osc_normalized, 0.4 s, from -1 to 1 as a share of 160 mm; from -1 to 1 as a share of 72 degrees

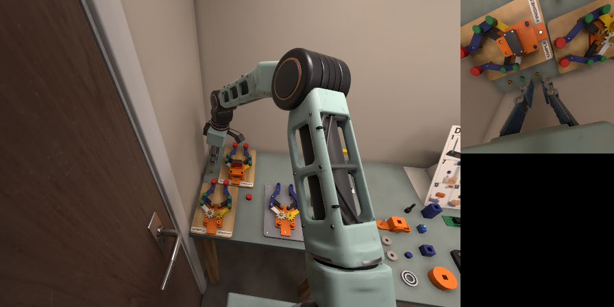R 569 293 884, 1 17 -99, -100 9 0, 21. Base. Camera -1 146 1536, 68 10 -73, 14 -99 0

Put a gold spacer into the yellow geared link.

[0.002, 0.058, -0.291, 0.000, 0.000, 0.000, 0.69, 0.000, 0.000, 0.000]
